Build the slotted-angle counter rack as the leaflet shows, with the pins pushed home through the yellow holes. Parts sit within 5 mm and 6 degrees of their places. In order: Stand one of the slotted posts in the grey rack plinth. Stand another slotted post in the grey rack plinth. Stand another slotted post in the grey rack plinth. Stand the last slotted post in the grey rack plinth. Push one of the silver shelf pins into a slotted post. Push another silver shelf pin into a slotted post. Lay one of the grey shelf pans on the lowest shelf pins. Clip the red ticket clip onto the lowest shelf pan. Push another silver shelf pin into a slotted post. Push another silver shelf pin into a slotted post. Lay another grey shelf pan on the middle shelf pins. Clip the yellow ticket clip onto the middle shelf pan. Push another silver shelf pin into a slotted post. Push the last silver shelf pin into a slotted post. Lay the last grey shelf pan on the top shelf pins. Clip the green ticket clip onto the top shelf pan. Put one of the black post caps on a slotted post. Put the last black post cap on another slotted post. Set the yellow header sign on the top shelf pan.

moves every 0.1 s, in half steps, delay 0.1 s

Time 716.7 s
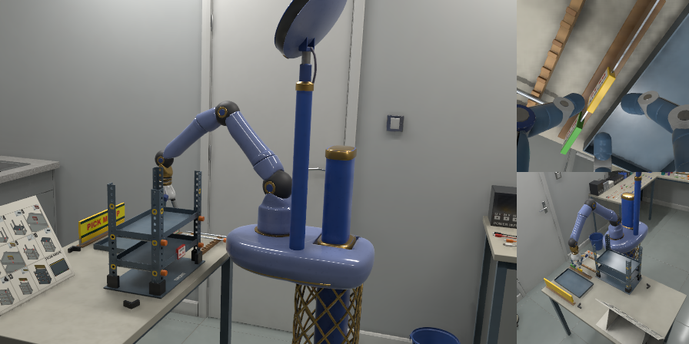C511 R408660781499600497405500531040t500472647i524514646m475514646e470546765

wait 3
R499498501
hold
R500500500
hold
hold
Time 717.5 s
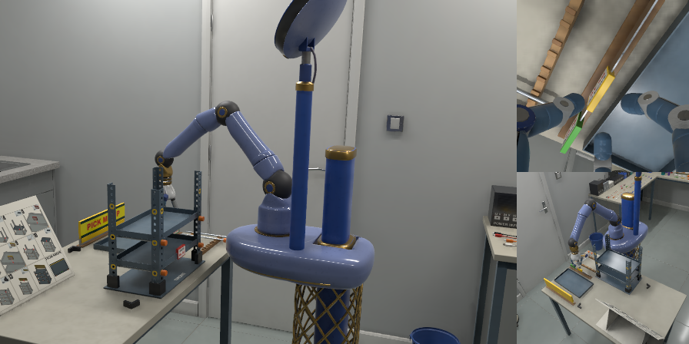C511 R408660781499600497405500531040t500472647i524514646m475514646e470546765

R500506500
R500512500
R500520500
R503524500
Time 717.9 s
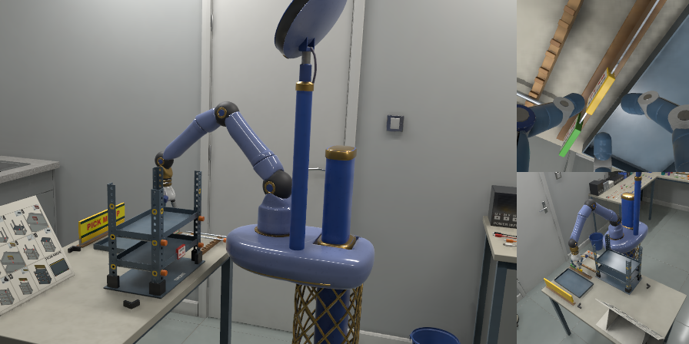C511 R408662781499600497405500531040t500472647i524514646m475514646e469548765

R501526501
R500528500
R500528500
R500526500
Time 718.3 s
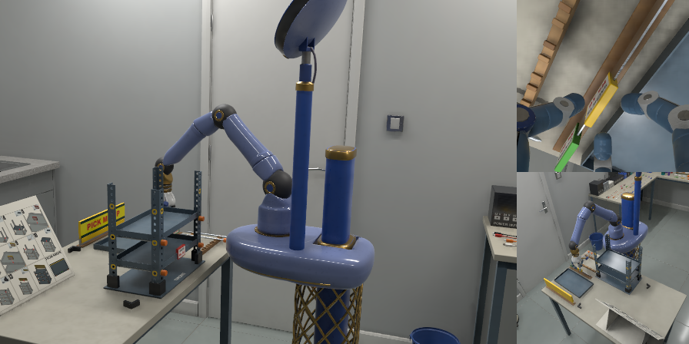C511 R408668781499600497405500531040t500472647i524514646m475514646e467550766

R501522499
R500516497
hold
hold
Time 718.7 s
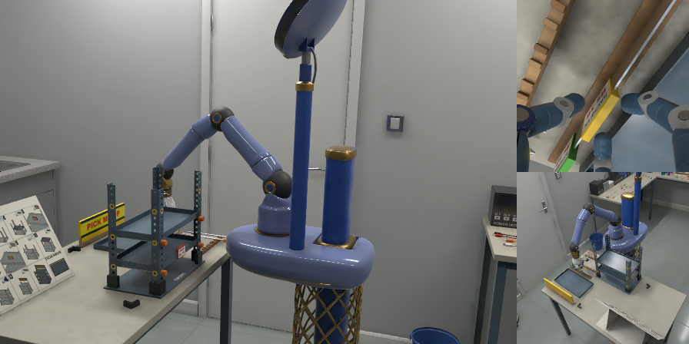C511 R408672781499600497405500531040t500472647i524514646m475514646e465552767

hold
Rt500506499i496498500m504498500
hold
Rt500505500m504498500
Rt500504500i496498500m504498500
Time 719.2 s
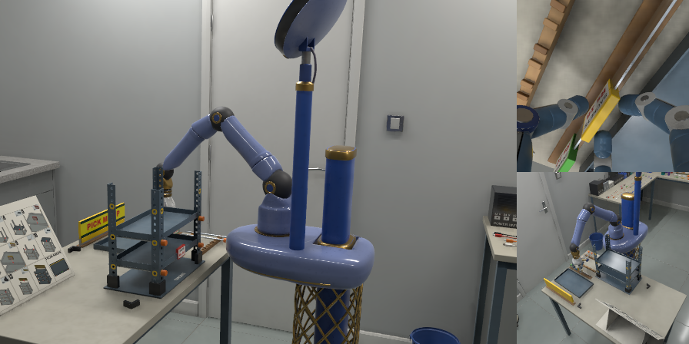C511 R408672781499600497405500531031t500478646i521512646m479512646e465552767

Rt500504500i496498500m504498500
Rt500505500m504497500
Rt500504500i496498500m504497500
Rt500504500i496498500m504497500
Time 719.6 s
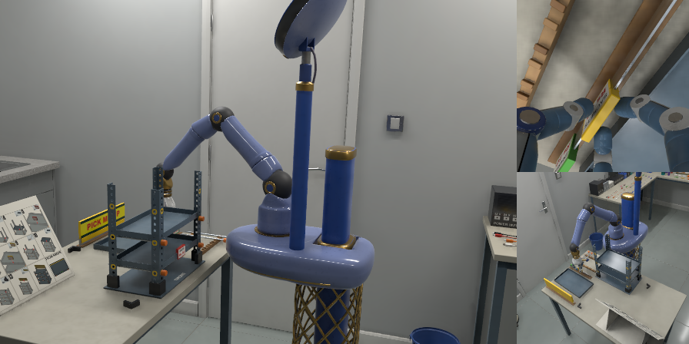C511 R408672781499600497405500531023t500482646i517510646m482510647e465552767

Rt500504500i496498500m504498500
Rt500504500i496498500m505498500
Rt500500501i496497500m505498500
Rt500499500i496497500m500499500
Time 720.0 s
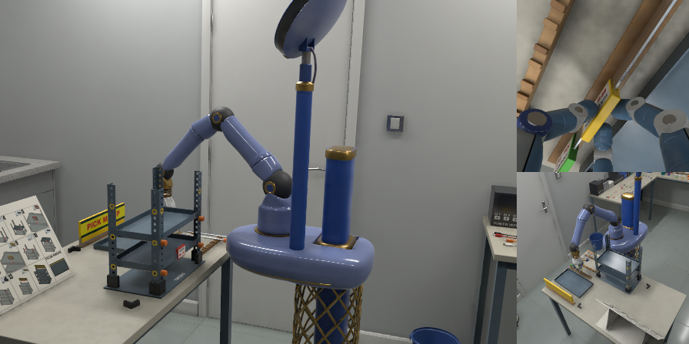C511 R408672781499600497405500531015t500486647i514509647m487508647e465552767

Ri496497500
Ri495497499
Ri495496500m499500500
Ri495496500
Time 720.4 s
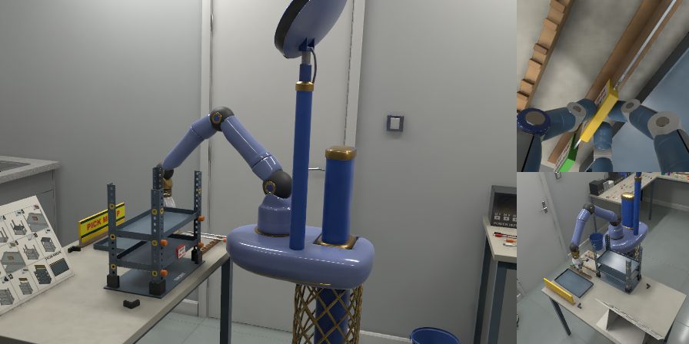C511 R408672781499600497405500531013t500484647i510507647m486508647e465552767

Ri495496499
R501498501t500507497i492494494m508496496
R501492501t500518490i478486482m522487485
R500484500t500528482i468480469m532481473
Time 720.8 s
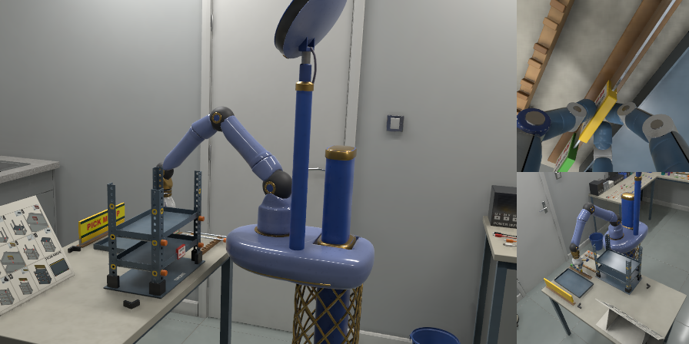C511 R408671781499600497405500531005t500485646i504506646m492506644e465552767

R500478500t500530480i469479468m530481473
R500476500i470479469m529482472
R501474499i470479468m529482473
R500476500t500528481
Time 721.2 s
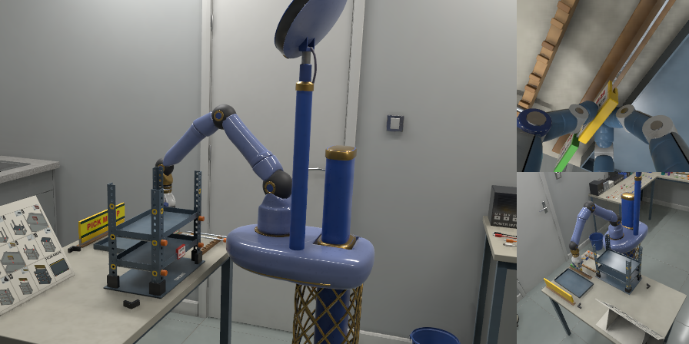C511 R408667781499600498405500531003t500487645i503505645m493505644e467550766

R499482499
R499490499
R500496500
hold
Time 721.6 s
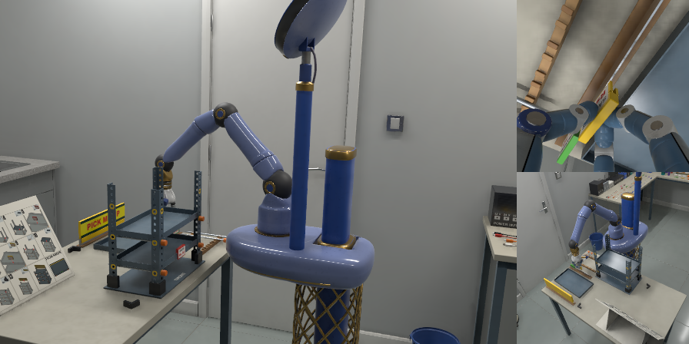C511 R408664781499600497405500531003t500487645i503506645m493505644e468548765

hold
hold
R500480500
R500456500
R501430501
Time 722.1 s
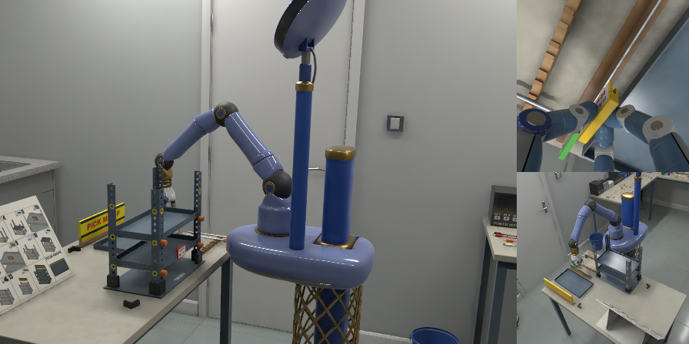C511 R408659781499600498405500531003t500487645i503506645m493505644e470546764

R501412501
R501402499
R501404499
R500402500
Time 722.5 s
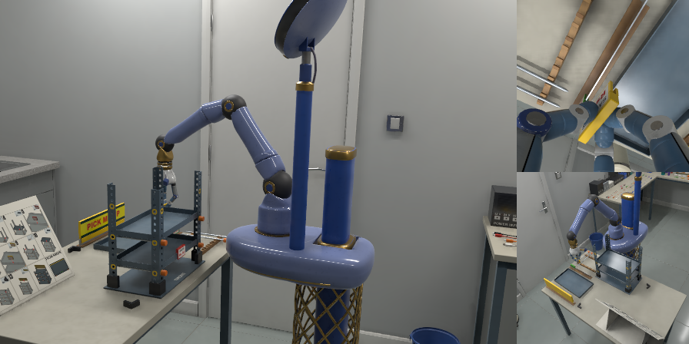C511 R408641781498600498405499531003t500487645i503506645m493505644e476540761

R500404500
R500404500
R501406499
R503406497
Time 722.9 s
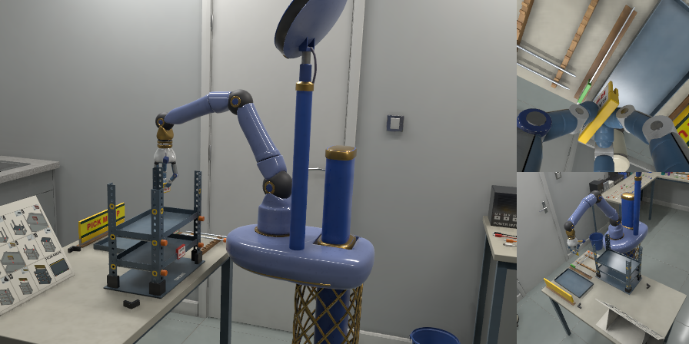C511 R409617781498600498405499531002t500487645i503506645m493505643e483534756

R503406494
R502406483
R505408472
R504412463
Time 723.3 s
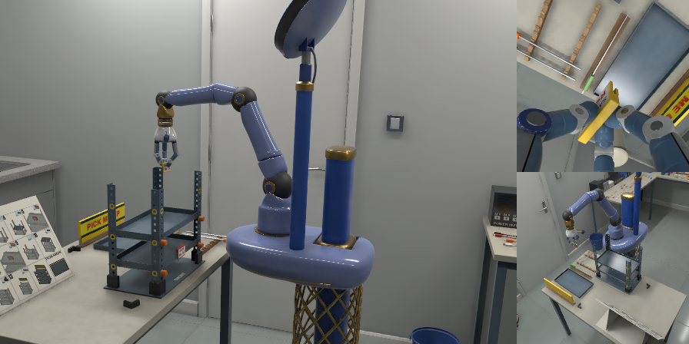C511 R409599778498600498405499531002t500487645i503506645m493505643e486532753

R506414459
R507428446
R509442432501500499500
R510466416503498497500
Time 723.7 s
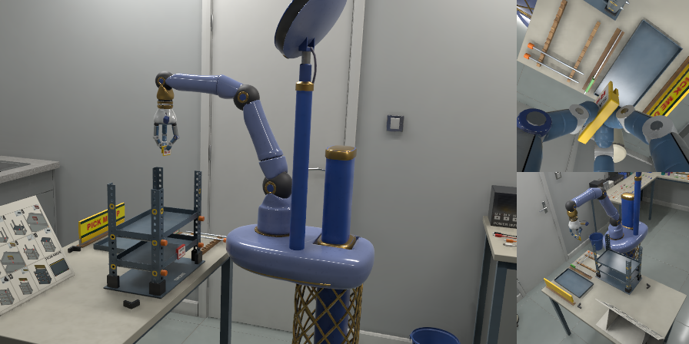C511 R411580765499600498405499531002t500487645i503506645m493505643e489529747

R508484406503498497500
R508496406503498497500
R510498405503498497500
R511498406
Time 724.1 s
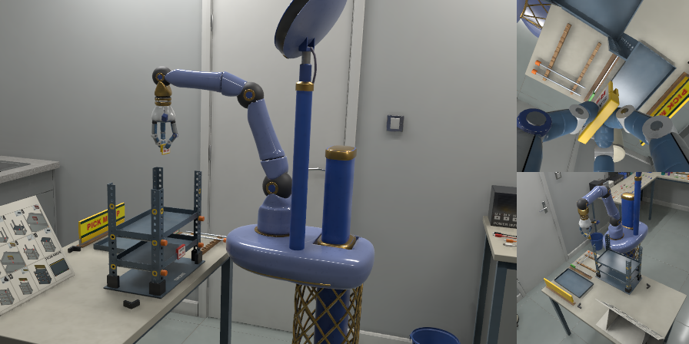C511 R414578744500600501405500530002t500487645i503506645m493505643e492527740

R512500408500498497500
R514502406501496496500
R517504406
R524512410
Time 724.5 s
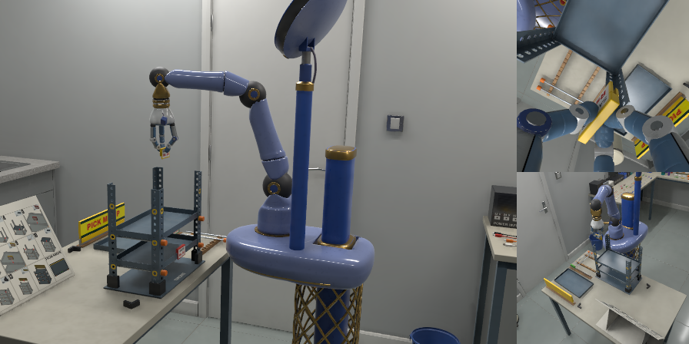C511 R417579724502600503404502528002t500487645i503506645m493505643e494526735

R531518411500500500500
R534522414
R535526415
R538530421
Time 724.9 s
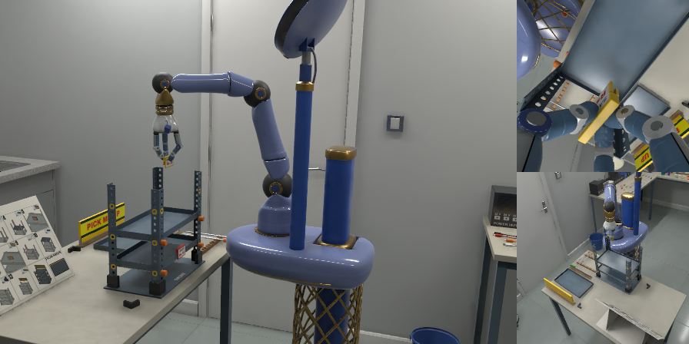C511 R425584704502600504404501528002t500487645i503506645m493505643e498525730

R540538425
R540552436
R539566449
R531578466
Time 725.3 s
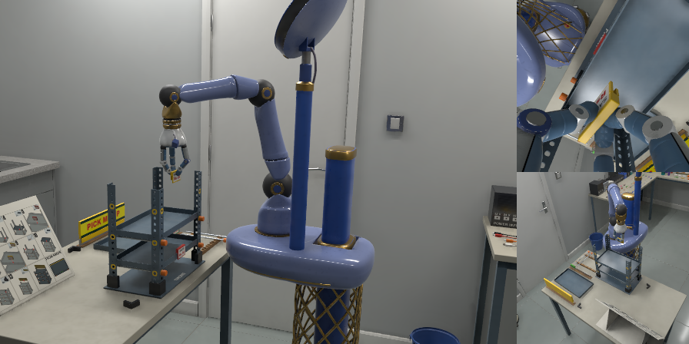C511 R434596690502600504404501528002t500487645i503506645m493505643e502524728

R525588479
R514594488
R506590497
R501572501
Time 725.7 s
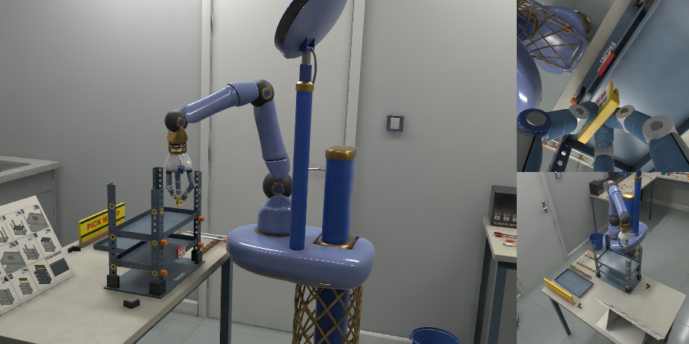C511 R437616687503600503404502528002t500487645i503506645m493505643e499525727

R501552501e478506506
R500526500
hold
R500500500
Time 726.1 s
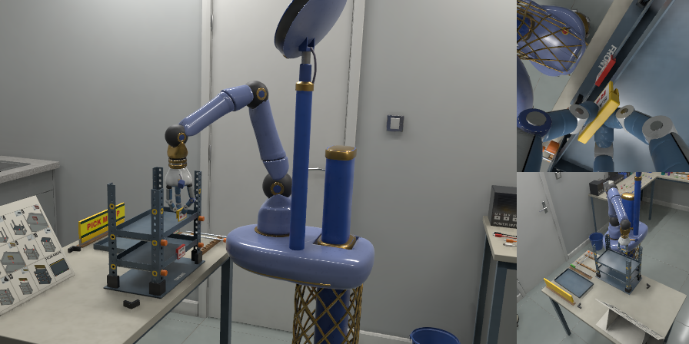C511 R437623687503600503404502528002t500487645i503506645m493505643e496526728

hold
hold
R501504501500496500500
R501510501501494501500
R500514503501496501500
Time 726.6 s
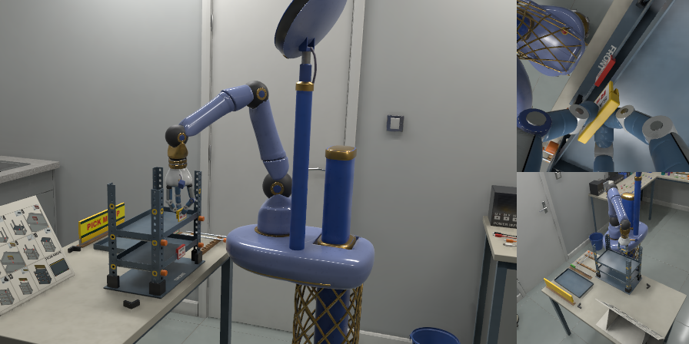C511 R437623687502600503404502527002t500487645i503506645m493505643e496526728

R499514501
R500512500
R500508500
R497504500
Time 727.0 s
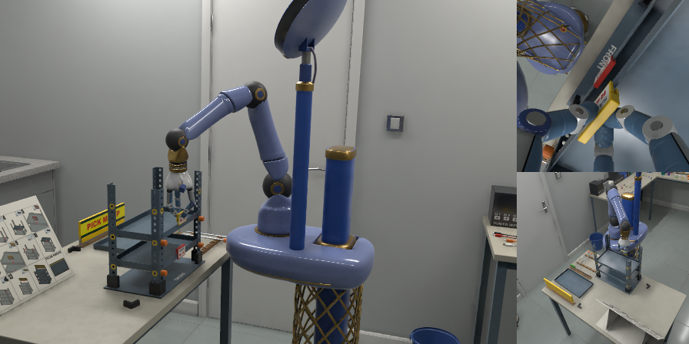C511 R437627688502600504403501525002t500487645i503506645m493505643e494526728

R496504502
hold
R499500501
hold
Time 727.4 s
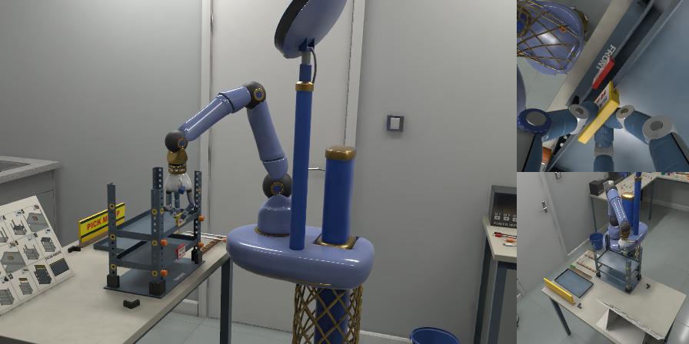C511 R437627688502600504403501525002t500487645i503506645m493505643e493526728

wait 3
R497500500
R497504500
R499506501
R500506500
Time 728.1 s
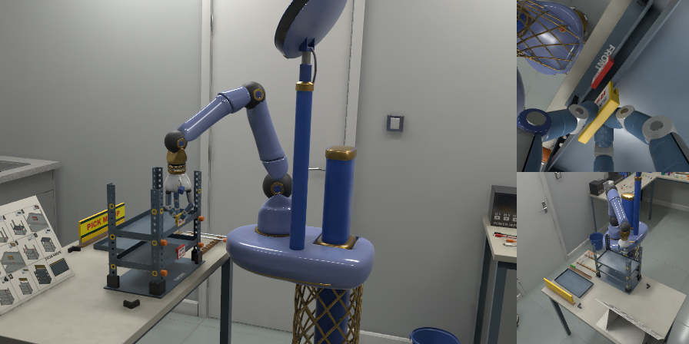C511 R436628688502600504403501525002t500487645i503505645m493505643e493527728

R500506500
R500508500
R500510500
R500510503
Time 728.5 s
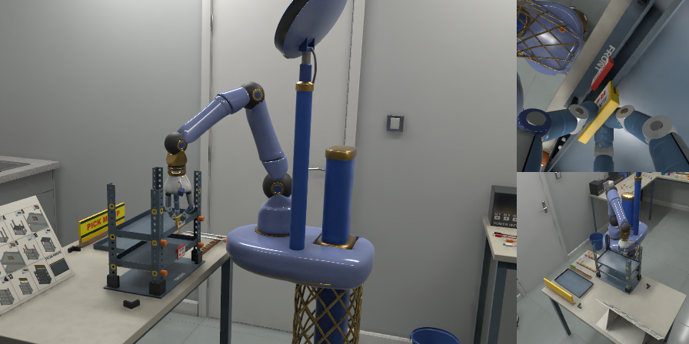C511 R436629688502600504403501525002t500487645i503505645m493505643e492527728

R500508503
R500506500
R499506499
hold
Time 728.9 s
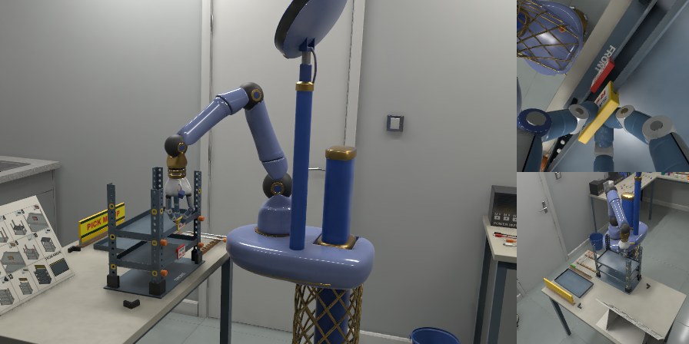C511 R436631688502600504403501525002t500487645i503505645m493505643e491527728

R500506500
hold
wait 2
R500504500t500515492i483488486m516490488
Rt500501500i499500500m501500500
